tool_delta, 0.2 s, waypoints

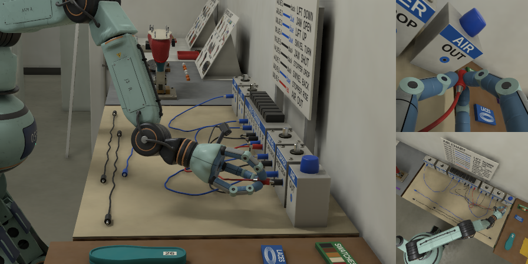R 138 476 1297, 92 24 -32, -24 -32 -92, 8, tips 0 -14 145, 11 4 145, -8 6 144. Base. Camera 1344, 1 28 96, 100 -2 0

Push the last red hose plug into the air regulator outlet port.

R491498507511502487499t501521488i478484482m518486487 B500499500
